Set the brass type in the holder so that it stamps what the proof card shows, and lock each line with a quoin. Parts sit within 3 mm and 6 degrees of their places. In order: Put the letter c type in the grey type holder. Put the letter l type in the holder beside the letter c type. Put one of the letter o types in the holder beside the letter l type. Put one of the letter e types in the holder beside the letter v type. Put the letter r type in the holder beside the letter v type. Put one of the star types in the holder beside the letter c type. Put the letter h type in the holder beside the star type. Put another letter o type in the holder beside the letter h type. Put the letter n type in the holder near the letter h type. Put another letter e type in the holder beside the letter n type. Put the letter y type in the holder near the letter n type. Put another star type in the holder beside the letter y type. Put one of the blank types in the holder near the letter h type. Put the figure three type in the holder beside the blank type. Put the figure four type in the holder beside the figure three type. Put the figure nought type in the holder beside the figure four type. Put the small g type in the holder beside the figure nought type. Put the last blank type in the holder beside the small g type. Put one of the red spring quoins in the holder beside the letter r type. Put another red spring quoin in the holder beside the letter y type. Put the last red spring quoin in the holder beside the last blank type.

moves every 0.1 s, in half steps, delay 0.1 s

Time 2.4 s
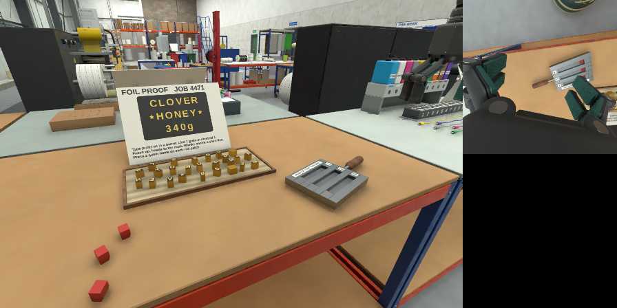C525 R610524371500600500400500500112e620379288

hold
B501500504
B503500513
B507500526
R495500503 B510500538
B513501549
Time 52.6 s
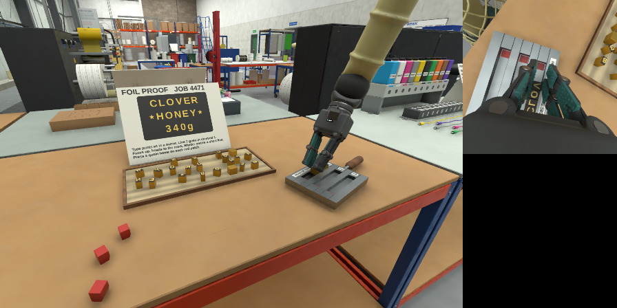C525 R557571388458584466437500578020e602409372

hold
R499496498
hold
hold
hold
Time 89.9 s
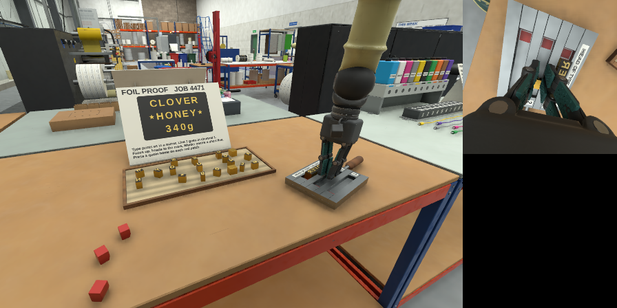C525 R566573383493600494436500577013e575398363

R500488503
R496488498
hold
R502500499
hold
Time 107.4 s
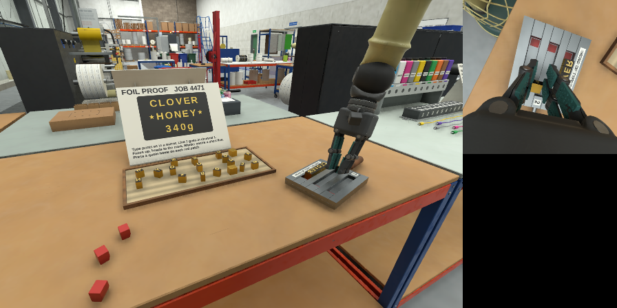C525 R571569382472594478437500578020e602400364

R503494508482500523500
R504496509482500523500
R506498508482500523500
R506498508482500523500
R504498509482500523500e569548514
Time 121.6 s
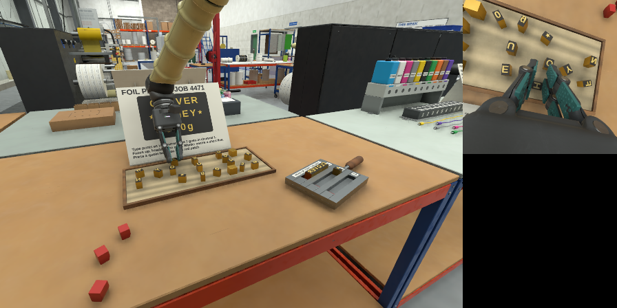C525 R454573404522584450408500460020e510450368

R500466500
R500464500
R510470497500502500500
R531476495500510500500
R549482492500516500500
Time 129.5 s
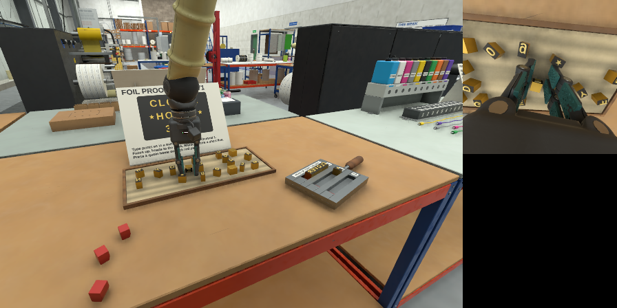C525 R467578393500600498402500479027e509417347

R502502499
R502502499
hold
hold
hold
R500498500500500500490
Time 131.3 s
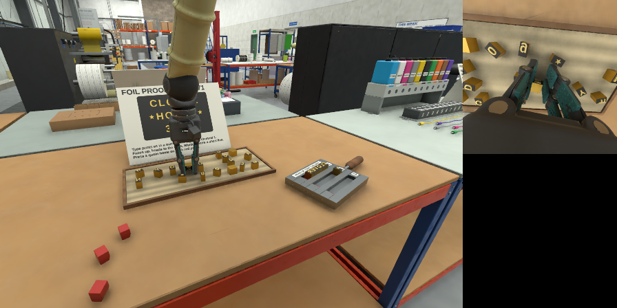C525 R467575393500600498402500479020e510416346

R500470500
R500472500
R503474500500502500500
R513480498494506499500
R526486496489510498500
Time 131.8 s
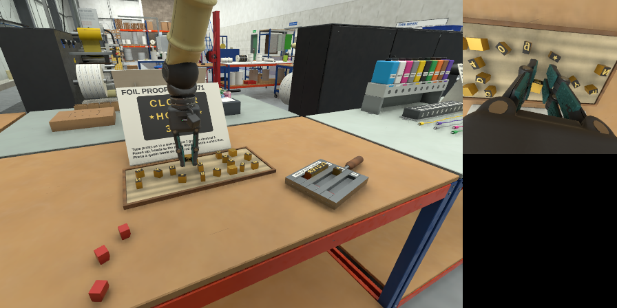C525 R468568392501600496402500481020e513411345

R538488497485512496500
R545486497483514497500
R548486495482516499500
R551486492482516499500
R557488493480518500500
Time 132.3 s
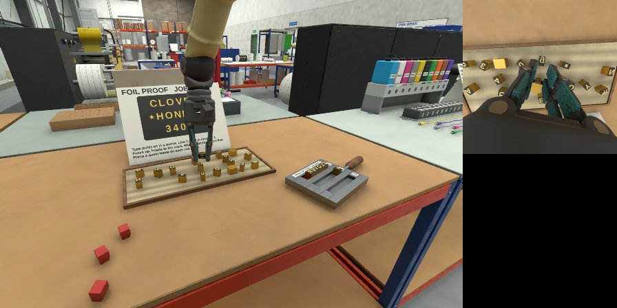C525 R479565391501598483400500493020e522409350

R561490493480520500500
R564490493480520500500
R566488492478520501500
R567488493478522501500
R571490496480522502500
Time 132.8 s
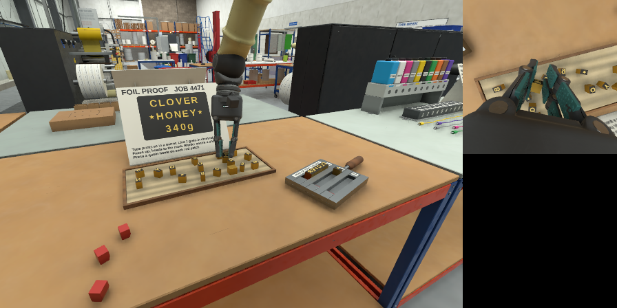C525 R496562390495593465401500512020e539407360

R572492494478522504500
R575492495479524505500
R575496495479524505500
R577496494479522505500
R577496494479522508500
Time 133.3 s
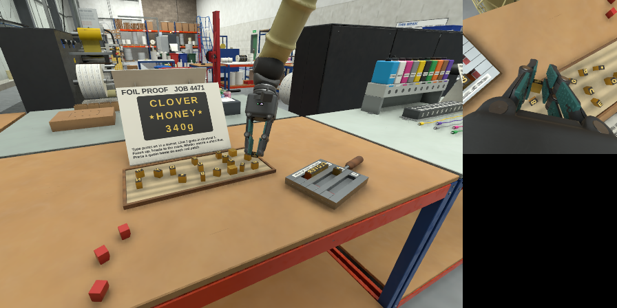C525 R519560388480583448407500536020e568408370

R576496492480524510500
R577498494480524510500
R577498494480522510500
R574500493479522512500
R572502494481520511500
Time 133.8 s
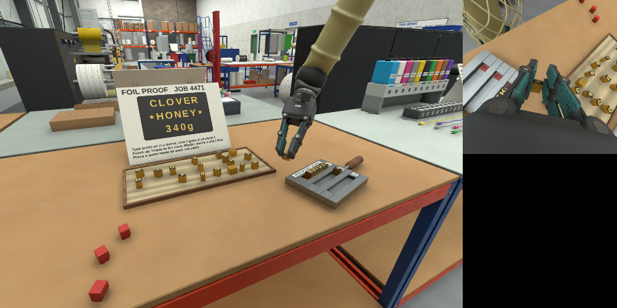C525 R540560387460569440417500556020e597413376

R571502495482520513500
R568504495481520514500
R564504496482518516500
R559502497483516517500
R554504496483516517500
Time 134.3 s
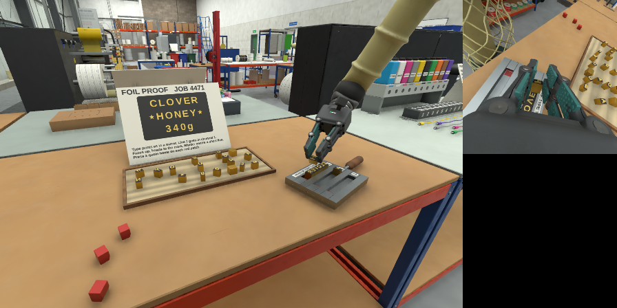C525 R558561386440552439429500570020e624423376

R549506496483514517500
R545506497485512516500
R539508496485512516500
R524514495
R508520497
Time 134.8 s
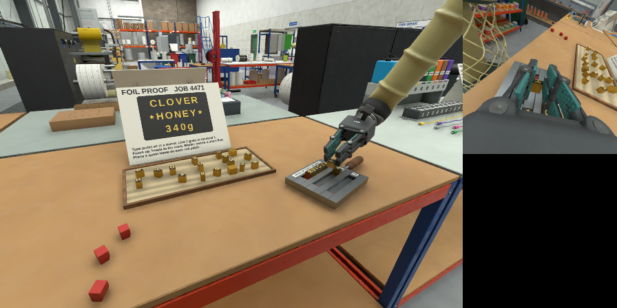C525 R569563385427535441437500577020e639433375

R497520500500500500500
R494516499
hold
R499500498
hold
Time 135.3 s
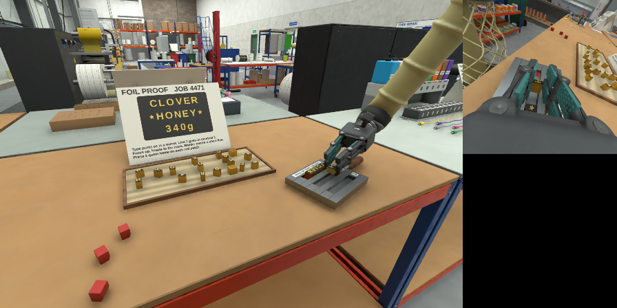C525 R569567385427534441437500578020e641438377

hold
hold
R499502498
R499508498
R500510497
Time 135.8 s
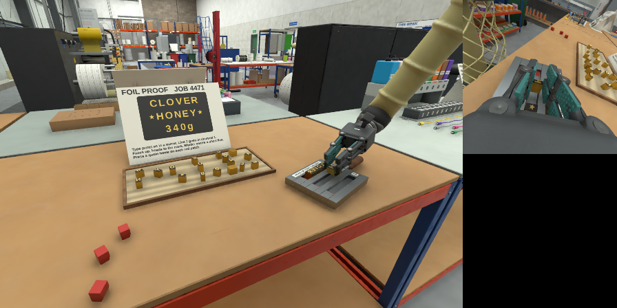C525 R569568385427534441437500578020e641439377

R502510499
R499508498
R499506498
R499504498
R499504498
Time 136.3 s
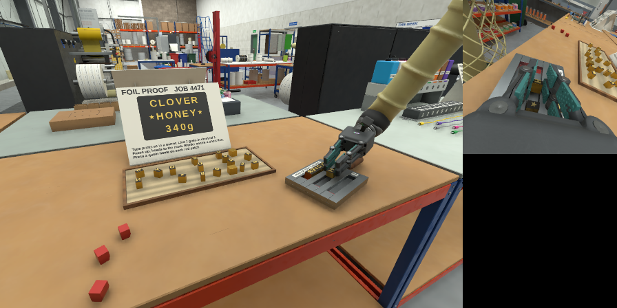C525 R570570385427534441437500578020e641441378

R499504498
R499504498
R499504498
R499504498
R500504500
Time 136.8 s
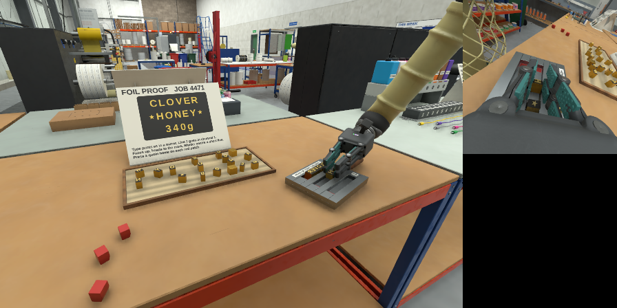C525 R570572385427534441437500578020e641442378

hold
R499500498
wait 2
R499500498500500500515
R499500498500500500506
hold
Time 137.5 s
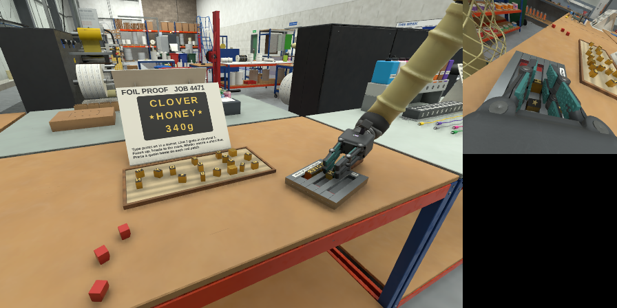C525 R570572385427534441437500578033e641443378

hold
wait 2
R500496500
R500490500
R499484498
R498480497502500496500
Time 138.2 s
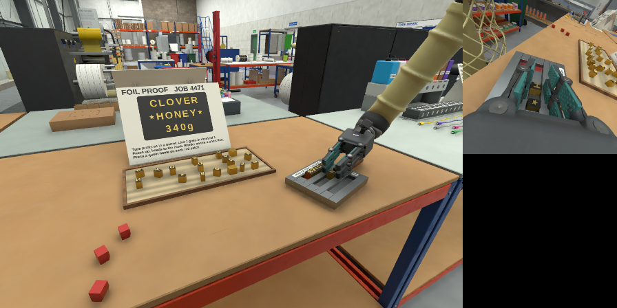C525 R570571385427534441437500578026e641441378

R496480495509500491500
R495486496514498485500
R496490498516498481500
R498492497516500478500
R498492497516500478500
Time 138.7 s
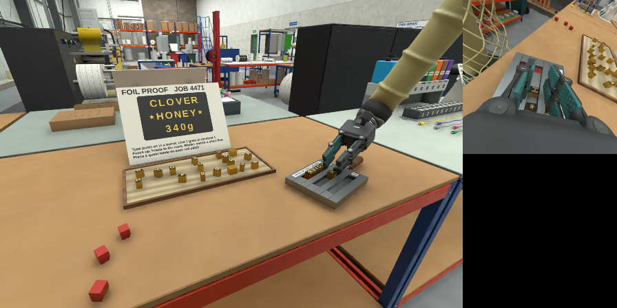C525 R569567385431546444437500577026e636431375

R498492497516500478500
R496490498516500478500
R496490498516500478500
R496492498518500480500
R496494495518500480500
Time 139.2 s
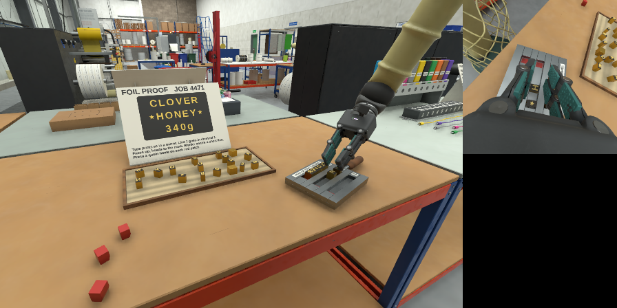C525 R569565384444569454437500578026e622413370

R498496497516500478500
R498498497516498478500
R498498497514498482500
R499498498507500490500
hold
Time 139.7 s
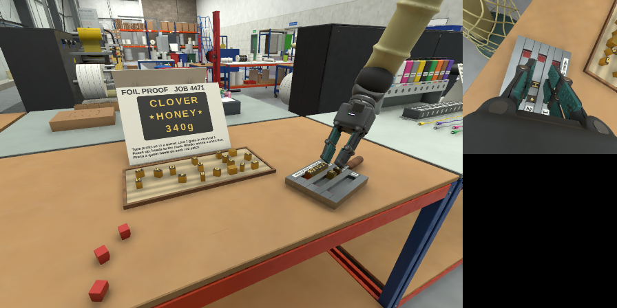C525 R568565384457583464437500577026e611404366

hold
hold
R476494500503502500503
R454488501503504500500
R442486502500506500500
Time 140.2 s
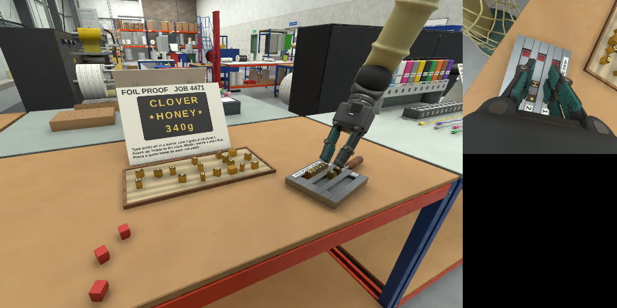C525 R565564384457584466438500578029e607402365

R436488504500506500500
R429490504501506502500
R423490506501508502500
R418490506500508500500
R413492506500508500500
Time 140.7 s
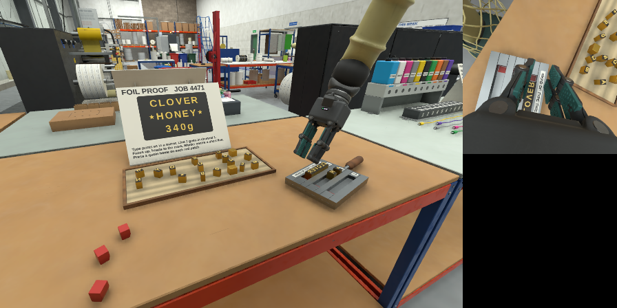C525 R546561385455584469442500582029e597401366

R407492508501508502500
R407492508501508502500
R404494508500510500500
R401496507500510500500
R399498507501510502500
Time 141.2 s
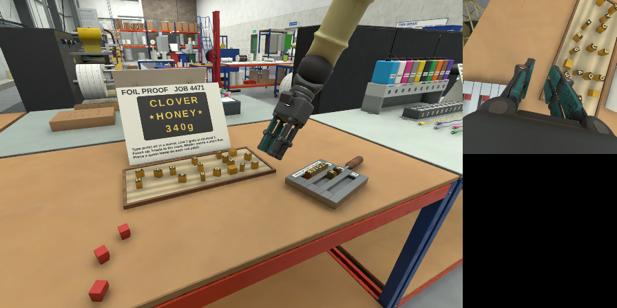C525 R523560387454584472448500586029e585402367

R398498510501510502500
R401498510500510503500
R401500510500510503500
R401502510501508502500
R404504511501508502500
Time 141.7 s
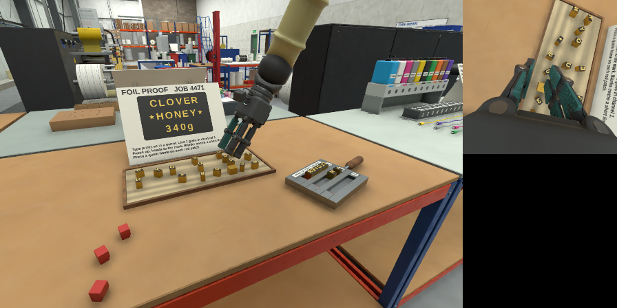C525 R496560390451584476456500590029e568405368

R405504509501510502500
R410506509501510502500
R415506509501508502500
R420508506501506502500
R428510506501508502500
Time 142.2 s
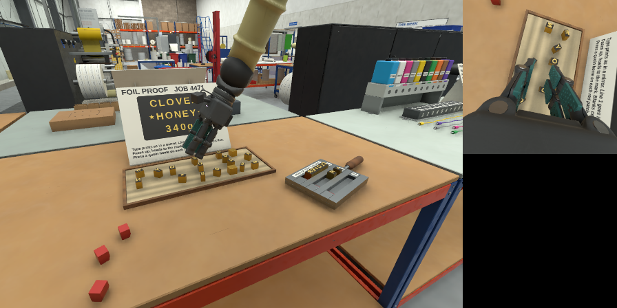C525 R468561392449584480463500593029e547411366

R435512505
R443512507501506502500
R452512505500506500500
R472510503
R490510500
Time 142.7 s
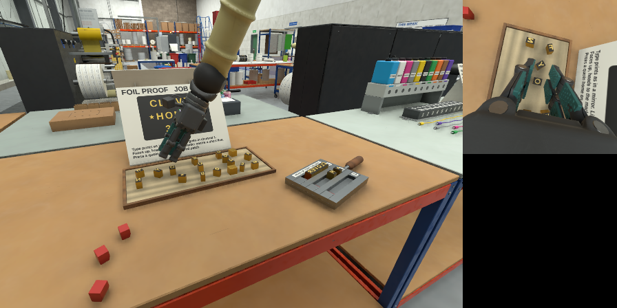C525 R453565393449584482468500595029e536416365

R500510500
R503506500
R500502500
R499500498
hold
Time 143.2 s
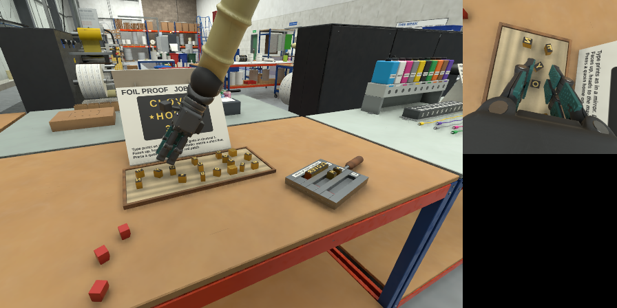C525 R452567393448584483468500595029e536417367

hold
R500508500500498500500
R500516497500494500500
R500522497
R500524497
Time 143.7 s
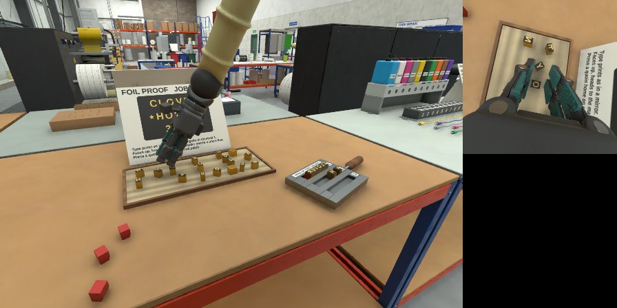C525 R452569393449584481466500594029e536420368

R502522499
R500518500
hold
R500504500
hold
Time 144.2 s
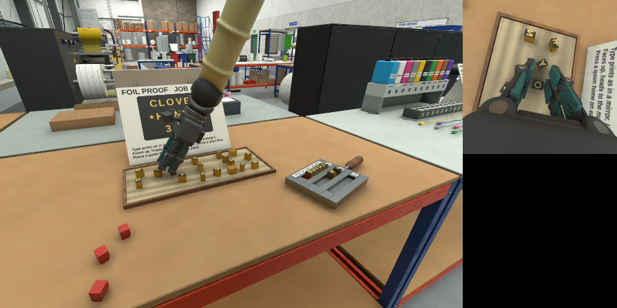C525 R452574393449584481466500594029e536423370

R499500498
hold
R500500500
R500500500500500500487
hold
hold
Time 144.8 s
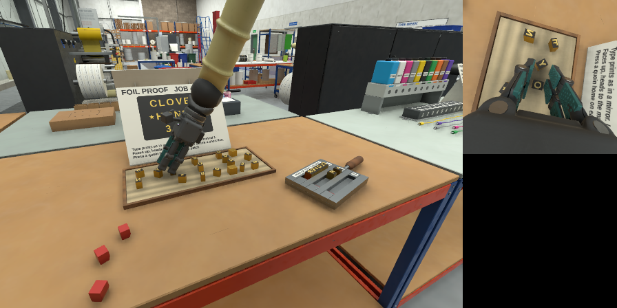C525 R452574393449584481466500594020e536423370

hold
hold
R500500500500500500495
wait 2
R500494500
R500486500
R499476498
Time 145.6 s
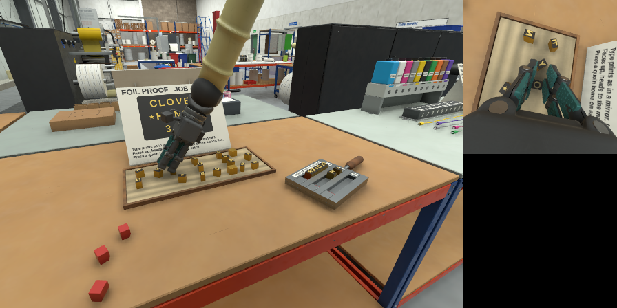C525 R452573393449584481466500594020e536422370

R499470498
R499464498
R503464498
R519472496500498500500
R538480495500496500500
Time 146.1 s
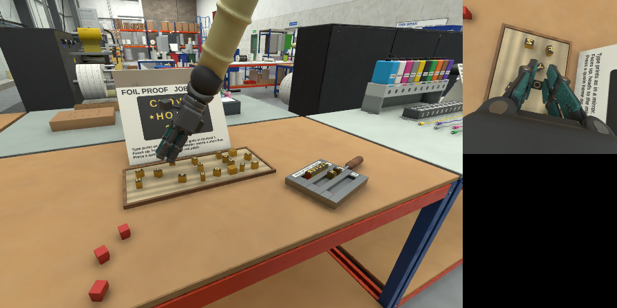C525 R454564392449584481465500594020e538415366

R552486494500496500500
R561486493500494500500
R567488491500492500500
R572490490500494500500
R577490491499494498500
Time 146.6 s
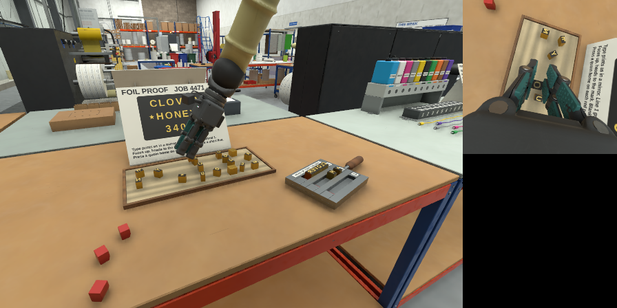C525 R471561391449584479461499592020e552410368

R582490490499492498500
R585488491499492498500
R591488489500492500500
R596490490500490500500
R599494490499490498500
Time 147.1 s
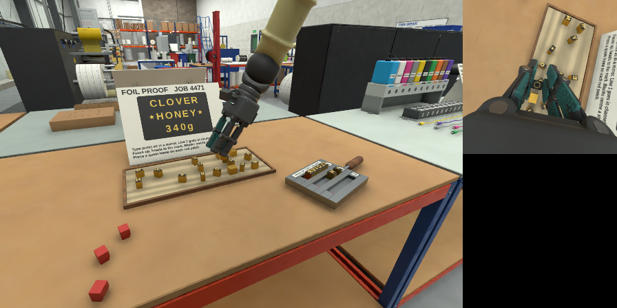C525 R495558388451583476454499589020e570404368

R599498490499492498500
R596498490500492497500
R598500488500490497500
R595500488499490498500
R592504490499492498500
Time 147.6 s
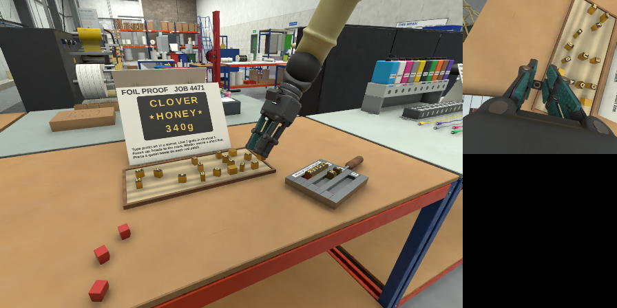C525 R520558385453584472448499585020e584401367

R592508490499492498500
R589506487500492500500
R587504487502492499500
R583506489500492497500
R577508494500492497500
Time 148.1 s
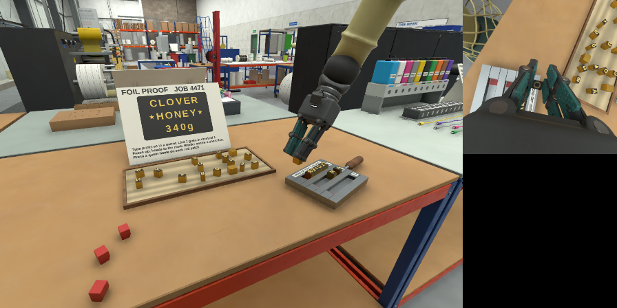C525 R544559382455584469442499581020e600400365

R570510494499492498500
R565512495499494498500
R558512495499496498500
R545514494502496499500
R525518497502496499500
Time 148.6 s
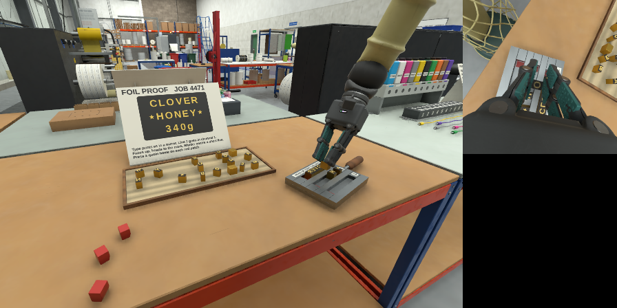C525 R563563380457584466437499578020e610402364

R507522500
R498520501
R497514500
R499506498
hold
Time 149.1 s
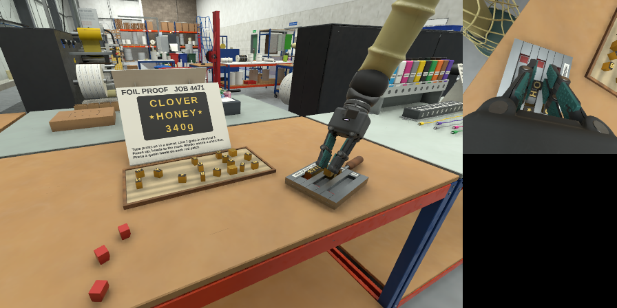C525 R564568380458584466436499577020e611406367

hold
hold
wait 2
R499504498
R497508500500502500500
R498510501
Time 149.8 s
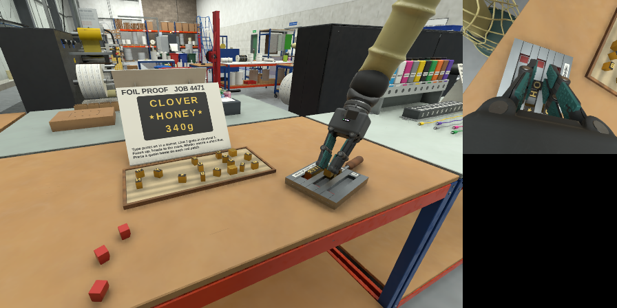C525 R564568380458584466436499577020e611406368

R500510500
R500508497
R499506498
R500506500
R498506501
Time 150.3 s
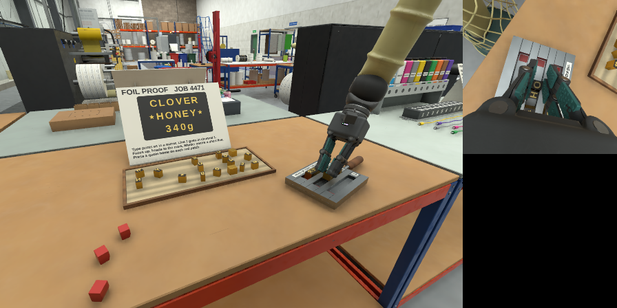C525 R564571380458584466437500578020e611408369

R500506503
R502504503
R502504503
R504502505
R506500505
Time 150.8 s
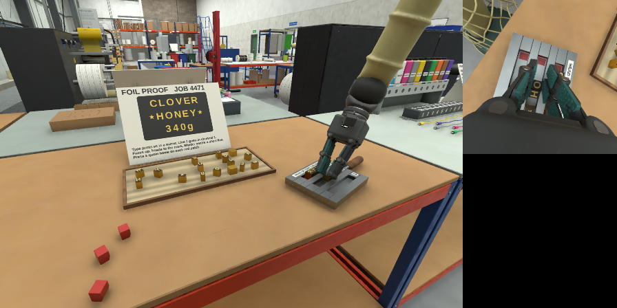C525 R564572381458584466437500578020e611410370

R507500507
R509500509
R510500510
R509500509
R507498507
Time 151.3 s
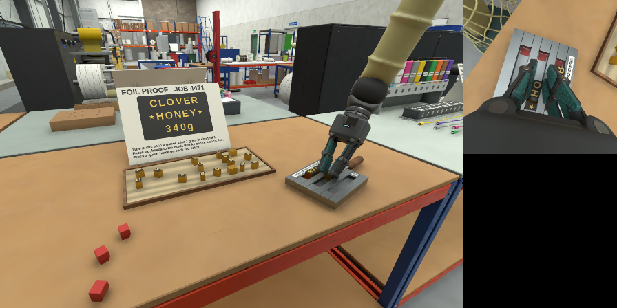C525 R566572383457584466437500578020e612410370

R505498506
hold
hold
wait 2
R500500500
R503500500
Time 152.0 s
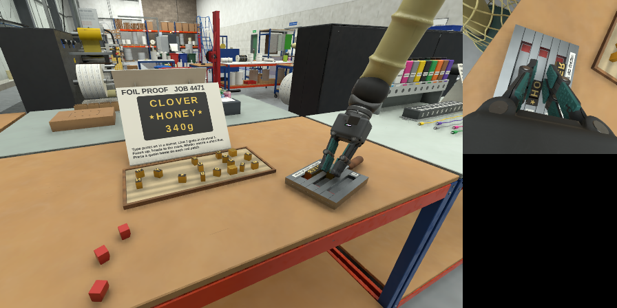C525 R568572384458584466437500578020e613410370

hold
R501500502
hold
R501502502
hold
